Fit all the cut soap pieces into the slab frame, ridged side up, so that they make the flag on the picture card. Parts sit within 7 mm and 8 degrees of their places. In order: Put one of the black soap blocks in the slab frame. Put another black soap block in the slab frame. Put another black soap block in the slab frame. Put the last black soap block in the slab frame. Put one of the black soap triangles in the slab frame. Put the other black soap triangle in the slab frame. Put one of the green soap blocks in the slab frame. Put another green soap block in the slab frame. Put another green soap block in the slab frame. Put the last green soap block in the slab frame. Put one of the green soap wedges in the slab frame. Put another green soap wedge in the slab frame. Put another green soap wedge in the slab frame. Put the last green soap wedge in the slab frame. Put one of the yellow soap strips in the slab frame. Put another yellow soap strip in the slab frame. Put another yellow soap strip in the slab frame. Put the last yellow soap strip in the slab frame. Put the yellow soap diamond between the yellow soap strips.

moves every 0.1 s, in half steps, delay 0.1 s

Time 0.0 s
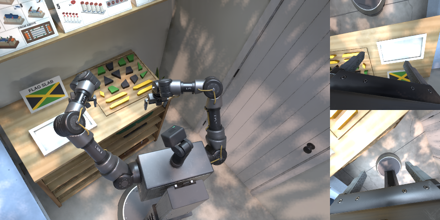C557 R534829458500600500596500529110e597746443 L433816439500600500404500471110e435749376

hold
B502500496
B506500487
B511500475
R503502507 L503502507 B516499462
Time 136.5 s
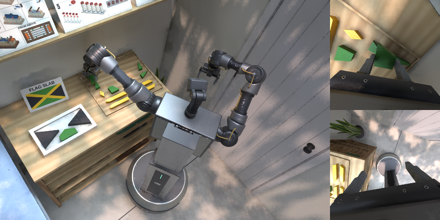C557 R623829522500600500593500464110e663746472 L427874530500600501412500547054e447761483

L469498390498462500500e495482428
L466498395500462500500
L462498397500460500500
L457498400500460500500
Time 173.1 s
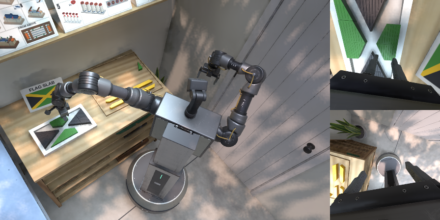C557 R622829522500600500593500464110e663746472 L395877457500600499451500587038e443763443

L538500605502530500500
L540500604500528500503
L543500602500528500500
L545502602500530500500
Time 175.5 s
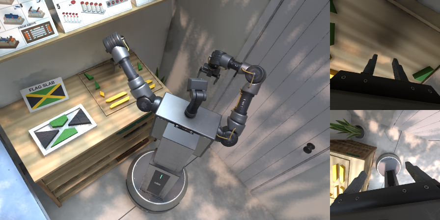C557 R623829522500600500593500464110e663746472 L471877567499600500569500573043e467764517

L591500563500530498500e551518551
L594502559502528500500e541526545
L594504555502528500500e539530545
L593506553500528500500e543532545
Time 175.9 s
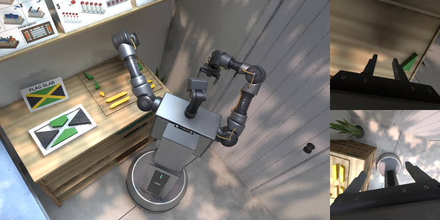C557 R623829522500600500593500464110e663746472 L490877580499600500582500557043e478768528

L584510544500526498500
L574514534500522498500e545524535
L557512523500516500500e530522525
L540510514500512500500
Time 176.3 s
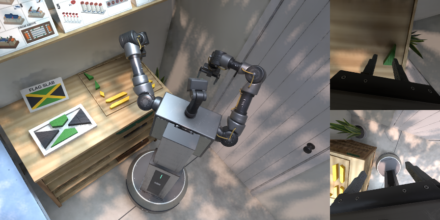C557 R623829522500600500593500464110e663746472 L507880588500600500591500541043e489775538

L521506507
hold
hold
hold
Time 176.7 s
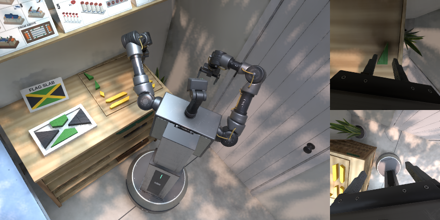C557 R623829522500600500593500464110e663746472 L510881589500600500592500538043e491776539

hold
L500508500
L500516498
L500524498
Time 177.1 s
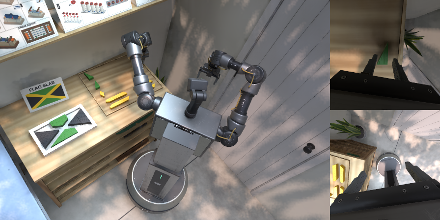C557 R623829522500600500593500464110e663746472 L510882589500600500592500538043e491776539

L500528498e493522507
L500526498
L500518500
L500510500
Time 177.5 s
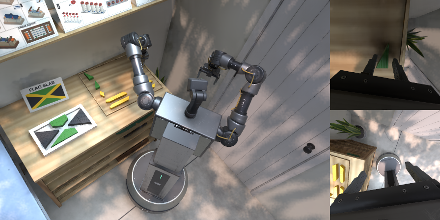C557 R623829522500600500593500464110e663746472 L510887589500600500592500539043e490780540

L502504500
L500502498
hold
L500500500500500500496
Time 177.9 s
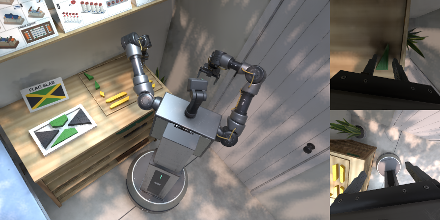C557 R623829522500600500593500464110e663746472 L510888589500600500592500539043e490781541

hold
L500500500500500500496
L500500498
L500500498500500500496
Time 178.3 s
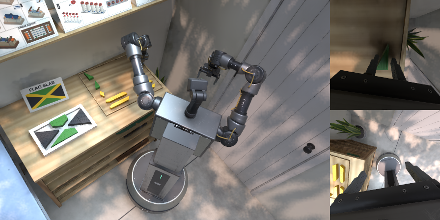C557 R623829522500600500593500464110e663746472 L510888589500600500592500539034e490781541

hold
L500498500500500500496
hold
L500500500500500500496
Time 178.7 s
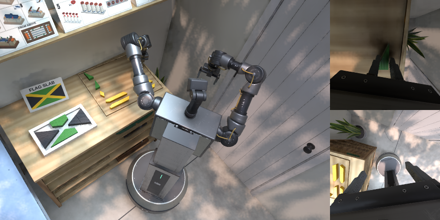C557 R623829522500600500593500464110e663746472 L510888589500600500592500539026e490781541

L500500500
L500500500500500500496
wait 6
L500490498
L500474498
L500456500
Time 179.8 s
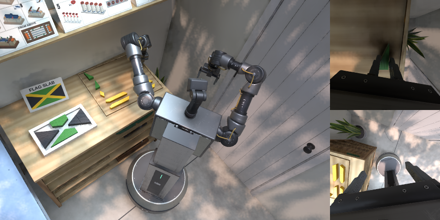C557 R623829522500600500593500464110e663746472 L510888589500600500592500538025e490780541

L496446497
L487446492500498500500
L475454482500494500500
L456472473500488500500
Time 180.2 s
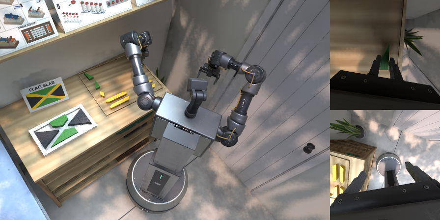C557 R623829522500600500593500464110e663746472 L508877588500600500592500539025e487773536

L441488462500484500500
L425498448500480500500
L415498436500476500500
L412498429500474500500
